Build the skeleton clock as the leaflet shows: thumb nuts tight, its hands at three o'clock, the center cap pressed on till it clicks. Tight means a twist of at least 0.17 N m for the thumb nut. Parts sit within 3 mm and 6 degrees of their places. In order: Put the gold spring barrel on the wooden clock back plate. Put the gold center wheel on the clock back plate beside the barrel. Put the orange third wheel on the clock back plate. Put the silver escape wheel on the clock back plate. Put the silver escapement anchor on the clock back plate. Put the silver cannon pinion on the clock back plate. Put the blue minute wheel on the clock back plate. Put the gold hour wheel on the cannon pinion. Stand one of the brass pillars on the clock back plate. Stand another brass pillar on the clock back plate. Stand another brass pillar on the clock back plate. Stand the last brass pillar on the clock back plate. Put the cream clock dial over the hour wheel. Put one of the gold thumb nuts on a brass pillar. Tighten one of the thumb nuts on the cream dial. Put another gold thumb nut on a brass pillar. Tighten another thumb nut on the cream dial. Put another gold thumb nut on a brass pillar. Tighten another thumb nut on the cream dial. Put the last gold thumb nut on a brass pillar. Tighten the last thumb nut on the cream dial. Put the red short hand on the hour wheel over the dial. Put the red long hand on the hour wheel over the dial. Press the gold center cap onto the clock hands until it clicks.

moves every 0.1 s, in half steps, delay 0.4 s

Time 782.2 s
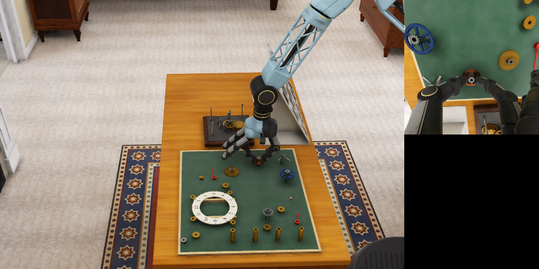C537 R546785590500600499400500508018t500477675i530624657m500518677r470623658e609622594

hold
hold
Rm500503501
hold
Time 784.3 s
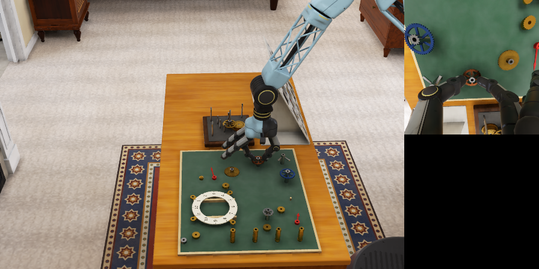C537 R546785590500600499400500508022t500476676i530625657m500522678r470624657e609622594

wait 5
Rm500500501
hold
hold
hold
Rm500499500
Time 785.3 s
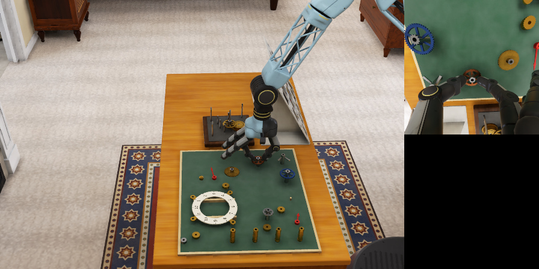C537 R546785590500600499400500508022t500477676i530625657m500522679r470624657e609622594

hold
Rm500499499
hold
Rt500501500
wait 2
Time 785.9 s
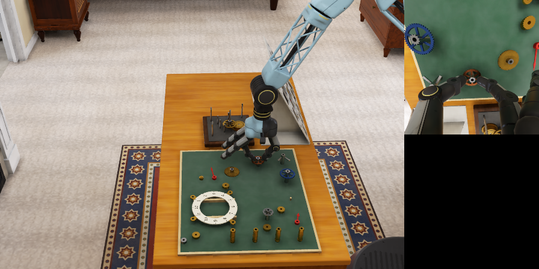C537 R546785590500600499400500508022t500476676i530625657m500521679r470624657e609622594

hold
hold
hold
Rm500501501
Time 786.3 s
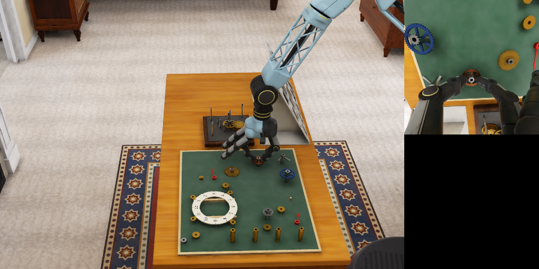C537 R546785590500600499400500508020t500477676i530625657m500521678r470624657e609622594

hold
hold
hold
Rt500499500
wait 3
R498502501t500499500
R498498501
R498496501
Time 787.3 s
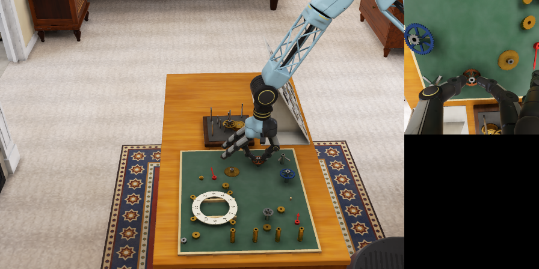C537 R546785590500600499400500508020t500477676i530625657m500521678r470624657e609622594

R497494499
R497494499
R498494501
R498496501
hold
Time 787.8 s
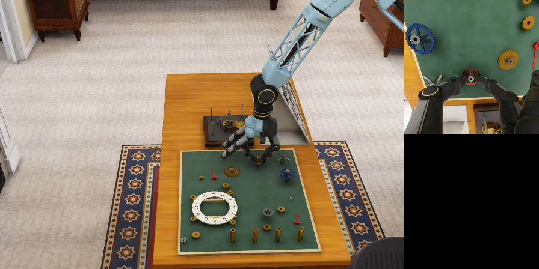C537 R546784590500600499400500508022t500476676i530625657m500522678r470624657e609621594

hold
hold
hold
R498504501
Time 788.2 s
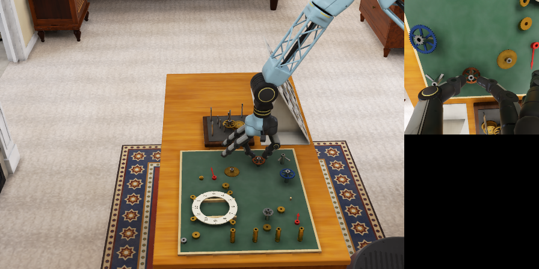C537 R546782590500600499400500508022t500476676i530625657m500522678r470624657e610620594

hold
Rt500501500m500498500
R498506501t500502499i500499501m500495498r500499501
R497508499501500502500t500501500i500499500m500499500r500501500
R497510499500500504500i500500499
R499508498i500501499
R501508502500500504500
R499508503
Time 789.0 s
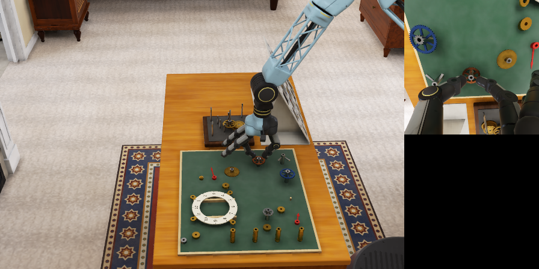C537 R546783590499600500400499508018t500477675i530623658m500519678r470625657e610620594

R500510500500500504500
R497510499
R500508500
hold
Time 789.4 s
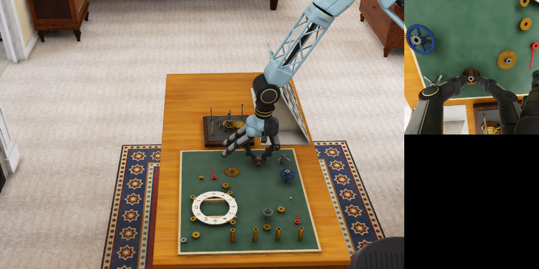C537 R546784590497600500400497508019t500477676i530625656m500520678r470625656e610620594

hold
hold
Rt500503500m500496500
Rt500505500m500494500
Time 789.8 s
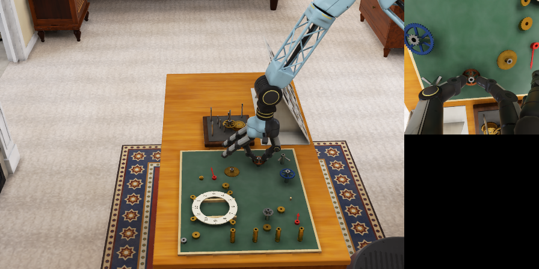C537 R546785590495600500400495508019t500477676i530625657m500520678r470625656e610620593

hold
Rt500505500m500494499
Rt500502499i500499501m500496498r500499501
Rt500505498i500494505m500492496r500495505
Ri500493506m500491496r500493506
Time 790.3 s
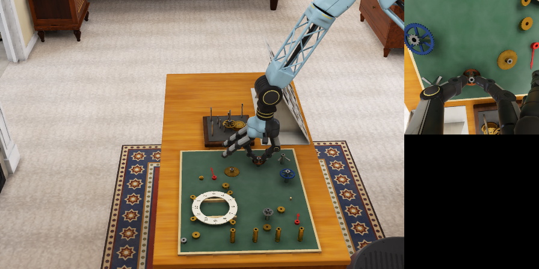C537 R546785590495600500400495508013t500480676i530625657m500516679r470625656e610620593

Ri500492506r500492507
Ri500492506r500490507
Ri500492506r500493505
Ri500492505r500494504
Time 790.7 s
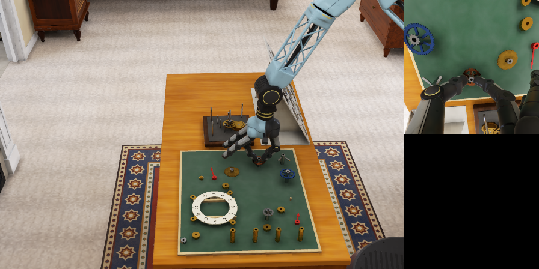C537 R546785590495600500400495508011t500480676i530619661m500514677r470618663e610620593

Ri500492505r500492505
Ri500492505
Ri500492505r500494503
Ri500492504r500496502
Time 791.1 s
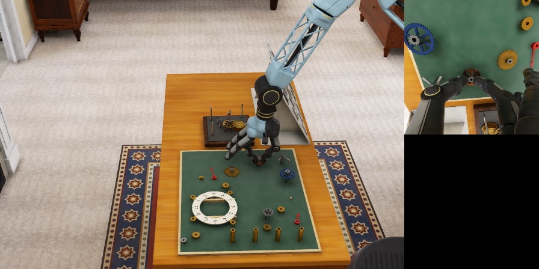C537 R546785590495600500400495508011t500479676i530611667m500514677r470610668e610620593

Ri500492504r500496502
Ri500494503r500495502
hold
Ri500498501r500496502
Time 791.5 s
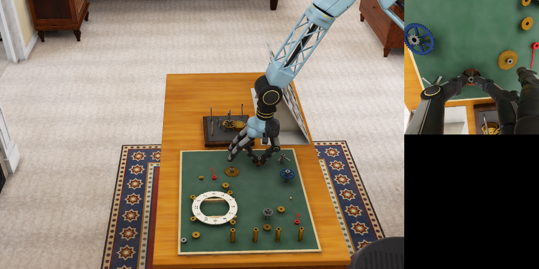C537 R546785590495600500400495508011t500479676i530600674m500514677r470602673e610620593

Rr500497501
Rt500500498i500506497m500500499r500504498
Rt500488500i500517491m500514501r500517490
Rt500484500i500527482m500525501r500522487
Rt500480500i500522484m500524501
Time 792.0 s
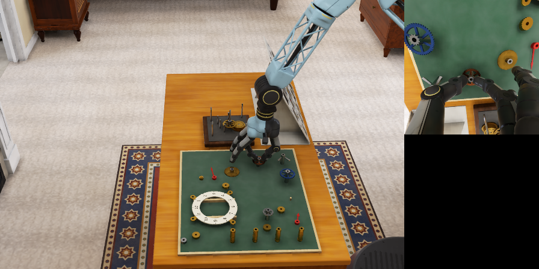C537 R546785590495600500400495508011t500479676i530595676m500514677r470596676e610620593

Ri500514489r500514489
hold
hold
hold
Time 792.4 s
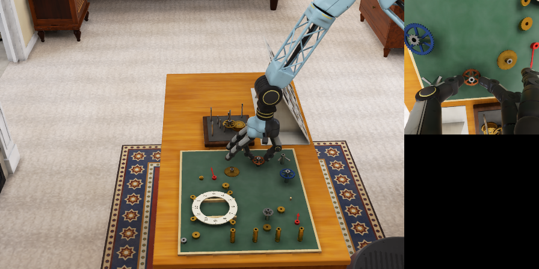C537 R546785590495600500400495508045t500466676i530619661m500534678r470616664e610620593

hold
R497508499
R496512500
R497516502501500497500
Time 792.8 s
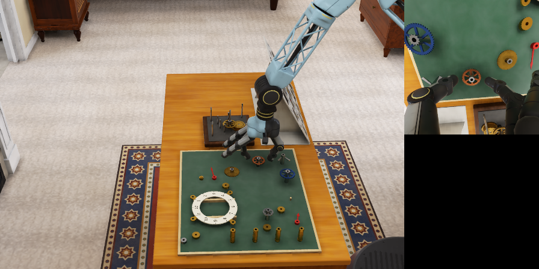C537 R546785590495600500400495508059t500458676i530625656m500540678r470624657e610620593

R497516502
R496516500
R496516500499500498500
hold
hold
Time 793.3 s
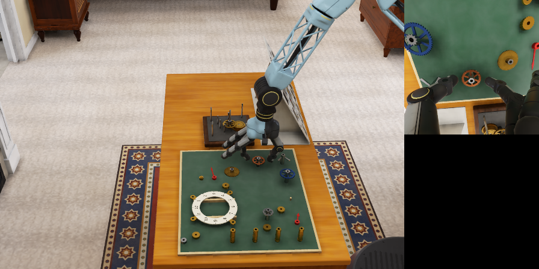C537 R546787590496600500400496508059t500457676i530625656m500540678r470624657e609622593

hold
Rt500502500m500498500
R498504501t500505500m500495500
Rm500495500
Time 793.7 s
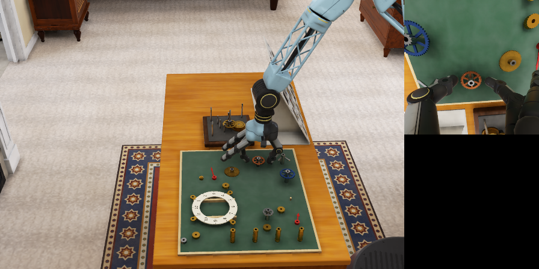C537 R546788591497600500400497508059t500457676i530625656m500540678r470624657e608623594

Rt500505500m500495500
Rt500505500m500495500
Rt500505500m500495500
Rt500505500m500495500
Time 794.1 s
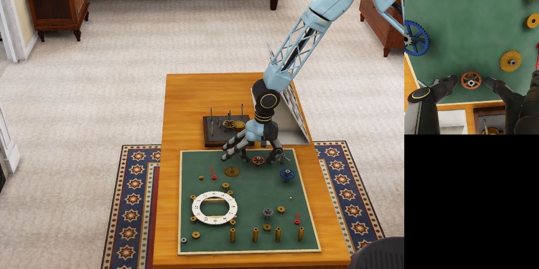C537 R546788590497600500400497508053t500461676i530625656m500537678r470624657e608623594

Rt500505500m500495500
Rt500499500m500499500
Rt500502499i500498502m500495498r500499501
Rt500506498i500493506m500491497r500494505
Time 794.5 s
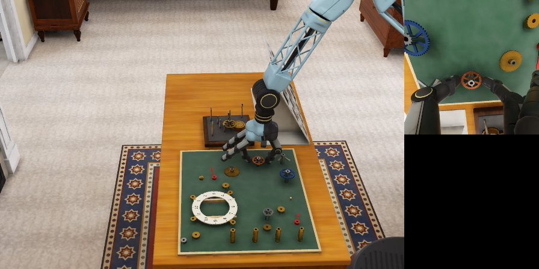C537 R546788590497600500400497508042t500466676i530625656m500531678r470624657e608623594

Ri500493506r500493506
Ri500492506r500492506
Ri500492506m500492498r500492506
Ri500492506r500492506
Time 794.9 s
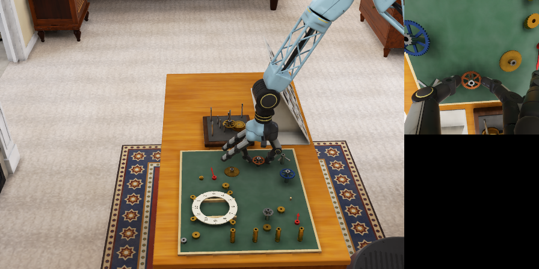C537 R546788590497600500400497508039t500466676i530621660m500529678r470621660e608623594

Ri500492505r500492505
Ri500492505r500492505
Ri500492505r500492505
Ri500492505r500492505
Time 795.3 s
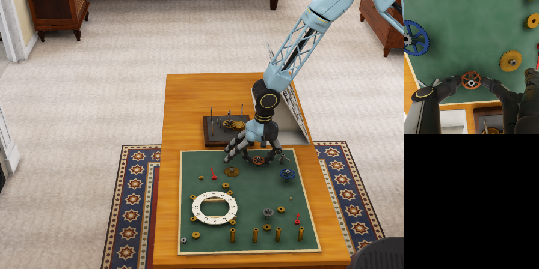C537 R546788590497600500400497508039t500467675i530613666m500529678r470613666e608623594

Ri500492504r500492504
Rr500493504
Ri500496502r500494503
R497500499i500496501
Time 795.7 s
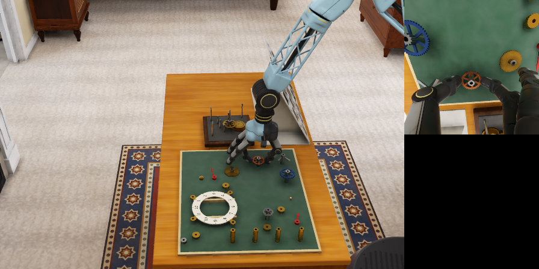C537 R546788590497600500400497508039t500467675i530603673m500529678r470603672e608623594

R497494499
R497490499
R497488499
R496482500
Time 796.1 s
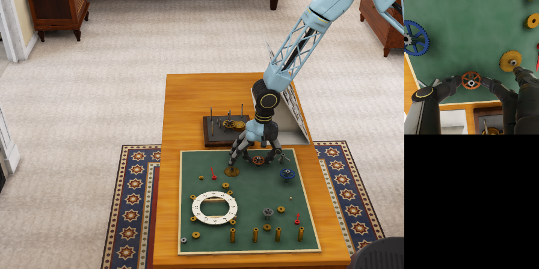C537 R546788590497600500400497508039t500467675i530596676m500529678r470596676e608623594

R495470503e527470502
R493460504e533466504
R492456507e536464502
R480458517500506500500e530470503
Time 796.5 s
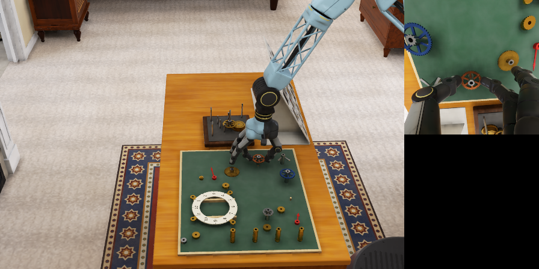C537 R546785590497600500400497508039t500467675i530594676m500529678r470595676e609621593

R460458538500516500500
R444462559499524498500
R437466566499528498500
R438466563500528500500
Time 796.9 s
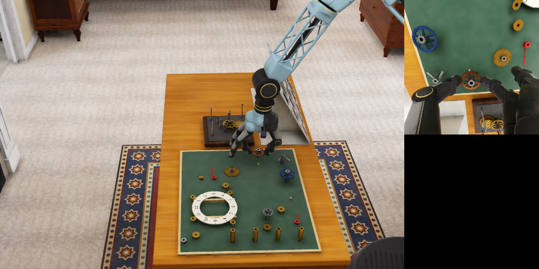C537 R543775592497600500401497511039t500467675i530594676m500529678r470595676e614617595

R435464558500526500500
R443474560500520500500
R456492566
R470502570
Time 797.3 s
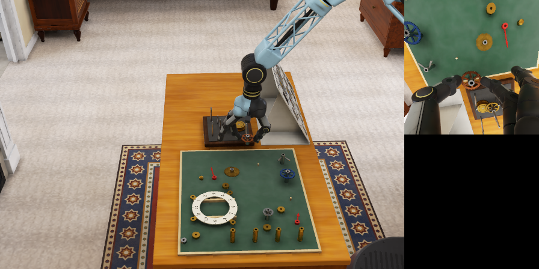C537 R533768603497600500404497527039t500467675i530594676m500529678r470595676e613618598

R475504571
R474506569
R473508568
R473508568
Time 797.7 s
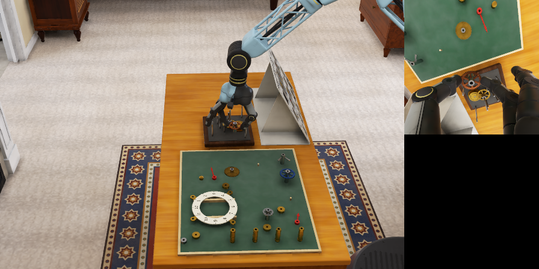C537 R524764616498600500407498536039t500467675i530594676m500529678r470595676e611624602

R472508566
R478512553
R487520529
R495524508
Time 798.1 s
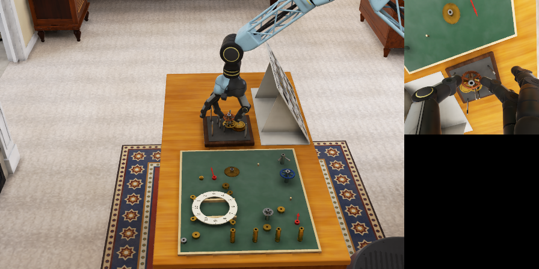C537 R518765631498600500407498536039t500467675i530594676m500529678r470595676e609630609

R498526501
R498528501
R500530500
R499522498
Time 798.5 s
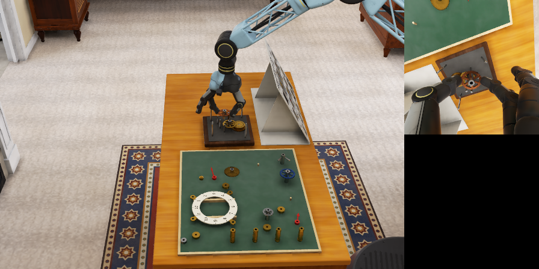C537 R516768636497600500407498536039t500467675i530594676m500529678r470595676e607635612

hold
hold
hold
R498508504
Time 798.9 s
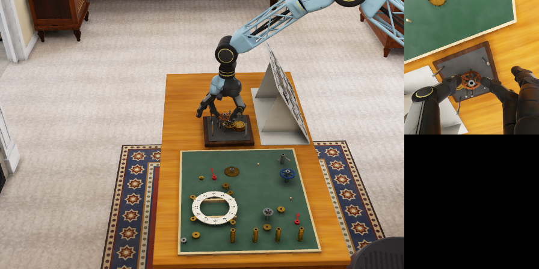C537 R516772636497600500407498536039t500467675i530594676m500529678r470595676e606637612

R499510505
R499512505498502501500
R498510504
R498510504498500504500
R499510505
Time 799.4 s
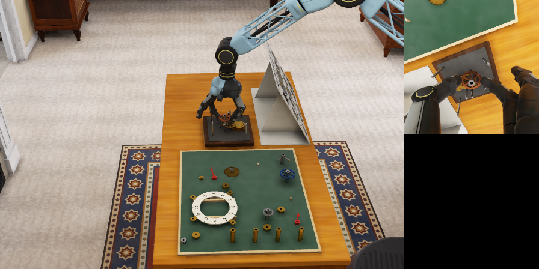C537 R516773636497600500407497536039t500467675i530594676m500529678r470595676e606638613

R500508504498500501500
R499506503
hold
hold
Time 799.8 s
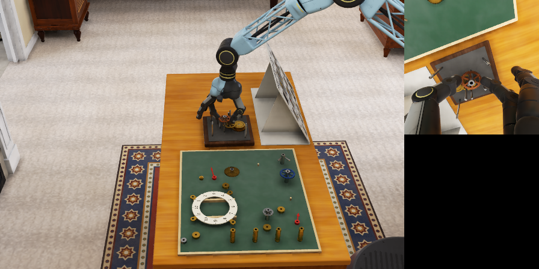C537 R516775637495600499407496536039t500467675i530594676m500529678r470595676e607638614

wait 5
R498506501
R498508501
R498510501
R498510501
R498510501
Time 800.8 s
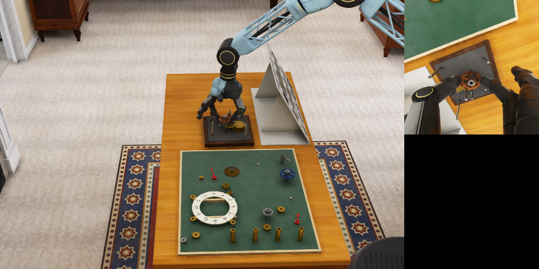C537 R517775637495600499407496536039t500467675i530594676m500529678r470595676e607638615

R497510502e511490507
R497510502
R497510502
hold
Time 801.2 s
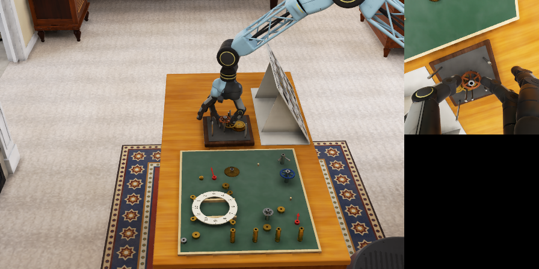C537 R517776637496600499407496536039t500467675i530594676m500529678r470595676e606639615

hold
hold
R497506499
R496510498
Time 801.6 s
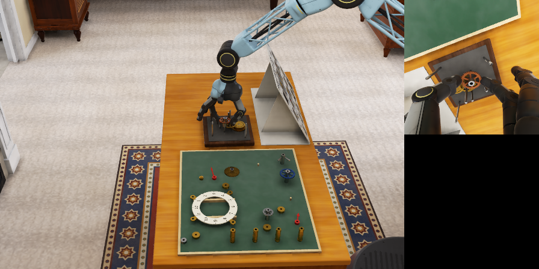C537 R517777638496600499407496536039t500467675i530594676m500529678r470595676e606640616

R496516498
R496518500
R497518502
R497516502
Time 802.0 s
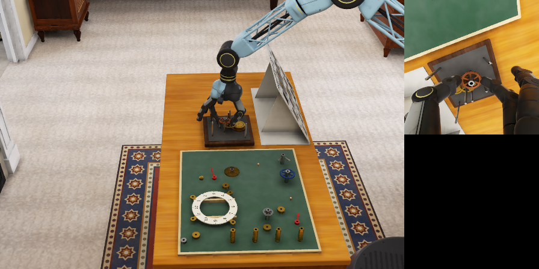C537 R517778637496600499407496536039t500467675i530594676m500529678r470595676e606640616

R498518501
R498518501
R498518501
R498516501
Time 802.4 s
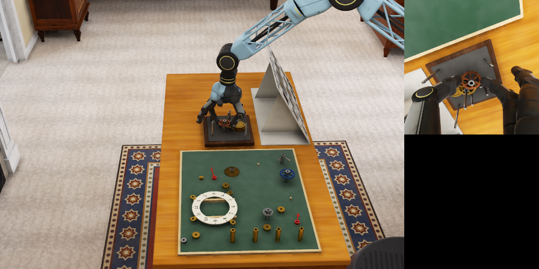C537 R516781637496600499407496536039t500467675i530594676m500529678r470595676e605642616

R497512499
hold
hold
hold
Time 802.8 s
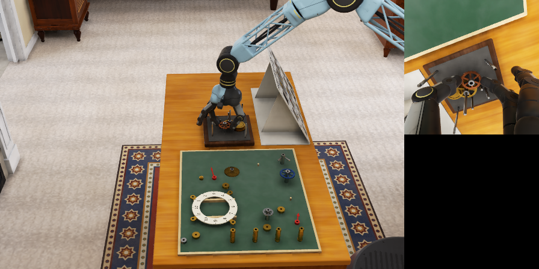C537 R516784637496600499407496536039t500467675i530594676m500529678r470595676e604644616

hold
R497504502
hold
hold
R498504501
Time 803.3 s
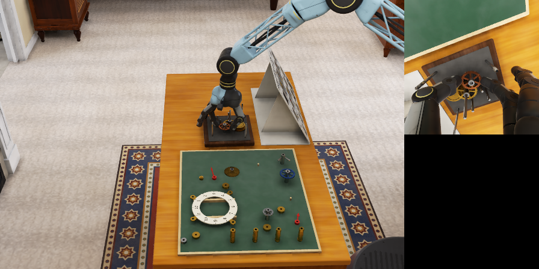C537 R516784637496600499407496536039t500467675i530594676m500529678r470595676e604644616

hold
hold
Rt500503499m500496499
Rt500499500m500499500
Rm500501500
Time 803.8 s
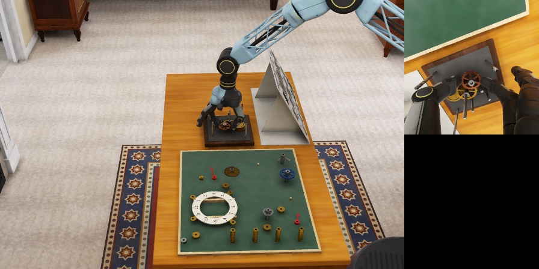C537 R516784637496600499407496536039t500467675i530594676m500529678r470595676e604644616

Rt500499500
Rt500499500m500501500
Ri500502499m500502500r500502499
Rt500495500i500506498m500506500r500505497
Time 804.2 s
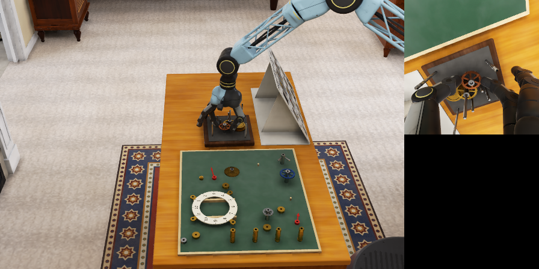C537 R516784637496600499407496536042t500465676i530594676m500530678r470595676e604644616

Rt500494500i500517491m500506500r500516491
Rt500495500i500520489m500505500r500517490
Rt500498500i500519488r500516490
Ri500513490r500514490
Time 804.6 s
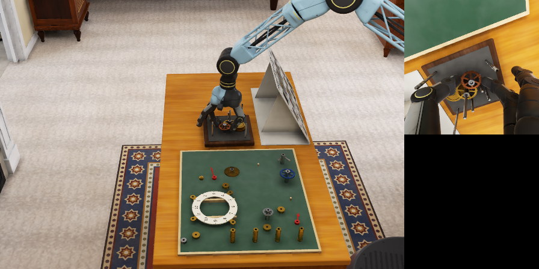C537 R516784637495600499407496536046t500464676i530596675m500533678r470597675e604644616

Ri500508493r500511491
Ri500505496r500507494
Ri500505496r500504497
Ri500505496
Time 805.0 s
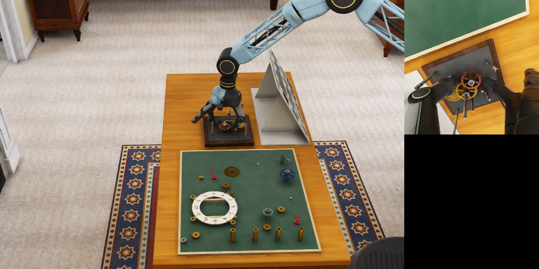C537 R516784637495600499407496536054t500460675i530620661m500538678r470619662e604644616

R497502502
R498490501
R498476501
R497466499
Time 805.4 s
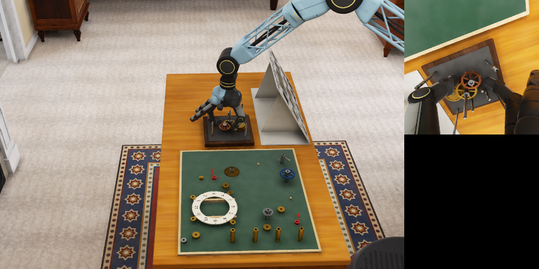C537 R516784637495600499407496536054t500460675i530624658m500538678r470625657e604644616

R497464499
R497460499
R497452499
R496448498
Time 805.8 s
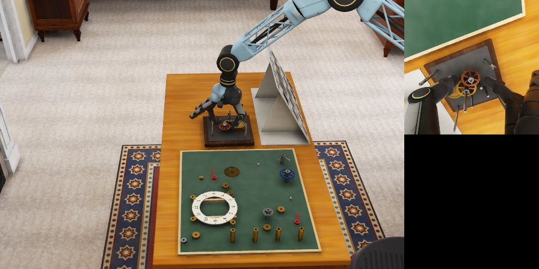C537 R516779637495600499407496536054t500460675i530625657m500538678r470625657e606641616

R495452496
R495470496
hold
hold
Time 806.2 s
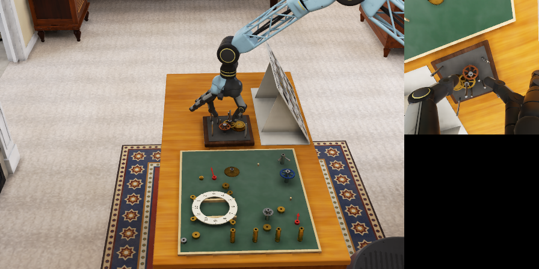C537 R516770637495600499407496536054t500460675i530625657m500538678r470625657e608636614

hold
R502500468t500502500m500498500
R509498437i500498501m500495499r500499501
R511496414t500501500i500500499m500499500r500500499
